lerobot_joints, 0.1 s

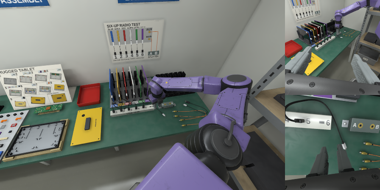R joints 101 88 58 111 52 88 15, 404 -456 902, -2 -11 -99, -26 -96 11, 24. L joints 149 108 41 127 -14 -76 128, 383 217 1187, 13 -95 -29, -98 -8 -18, 94. Torso joints 818. Base. Head -42 47. Camera 109 -54 1534, 51 -46 -73, -67 -74 0
{"right_j1.pos": 101.2, "right_j2.pos": 87.7, "right_j3.pos": 58.0, "right_j4.pos": 110.6, "right_j5.pos": 51.6, "right_j6.pos": 88.0, "right_j7.pos": 15.0, "right_grip.pos": 25, "left_j1.pos": 149.1, "left_j2.pos": 107.9, "left_j3.pos": 40.6, "left_j4.pos": 127.4, "left_j5.pos": -14.0, "left_j6.pos": -76.4, "left_j7.pos": 128.3, "left_grip.pos": 100, "t1.pos": 817.8, "forward.pos": 0.0, "left.pos": 0.0, "turn_left.pos": 0.0, "pan.pos": -42.3, "tilt.pos": 46.9}

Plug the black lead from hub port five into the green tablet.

{"right_j1.pos": 97.9, "right_j2.pos": 73.8, "right_j3.pos": 54.4, "right_j4.pos": 86.7, "right_j5.pos": 68.2, "right_j6.pos": 102.4, "right_j7.pos": -13.2, "right_grip.pos": 25, "left_j1.pos": 149.2, "left_j2.pos": 107.8, "left_j3.pos": 40.5, "left_j4.pos": 127.2, "left_j5.pos": -13.9, "left_j6.pos": -76.4, "left_j7.pos": 128.2, "left_grip.pos": 100, "t1.pos": 817.7, "forward.pos": 0.0, "left.pos": 0.0, "turn_left.pos": 0.0, "pan.pos": -42.2, "tilt.pos": 47.0}
